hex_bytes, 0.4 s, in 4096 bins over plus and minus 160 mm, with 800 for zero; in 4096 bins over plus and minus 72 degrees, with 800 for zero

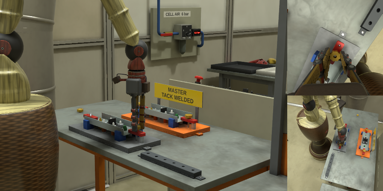R -26 452 1642, 0 100 -1, -33 -1 -94, 29. Base. Camera 530, 0 20 98, 100 0 0

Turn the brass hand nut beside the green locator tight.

7F48098027FE7F5D60D83800800800
